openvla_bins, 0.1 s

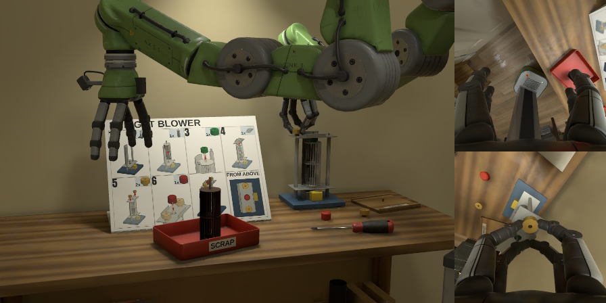R 213 -69 1632, 10 96 28, -73 -12 67, 19, tips 18 -17 147, 18 18 147, -18 4 142, -18 -5 143. L -201 -9 1089, 0 98 18, 30 -17 94, 126, tips 18 74 147, 18 -74 147, -18 -74 147, -18 74 147. Base. Camera 1298, 0 -98 -18

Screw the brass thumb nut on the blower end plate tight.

128 128 127 127 131 129 9 128 128 128 128 128 128 128 128 128 128 128 128 128 128 128 128 128 128 255 128 128 128 128 128 128 128 128 128 128 128 128 128 128 128
